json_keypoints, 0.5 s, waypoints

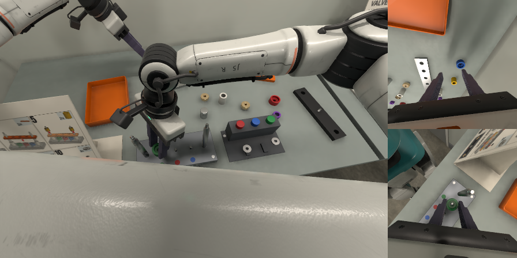R 291 124 70, -18 18 -97, 71 71 0, 37. L 672 258 102, 25 -33 -91, 79 61 -1, 60. Base. Head 5 62. Camera 134 6 503, 47 4 -88, 9 -100 0
{"right": {"points": [312.6, 102.8, 185.8, 270.5, 104.1, 69.9, 310.7, 144.4, 69.7]}, "left": {"points": [642.2, 298.2, 210.5, 703.9, 282.6, 101.3, 641.0, 233.7, 101.8]}, "base": [0.0, 0.0, 0.000], "head": [0.087, 1.083]}

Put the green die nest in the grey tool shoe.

{"right": {"points": [312.7, 102.7, 186.0, 274.3, 107.6, 70.1, 307.2, 140.6, 69.9]}, "left": {"points": [650.5, 285.7, 185.0, 721.1, 290.3, 80.2, 681.5, 221.2, 80.8]}}
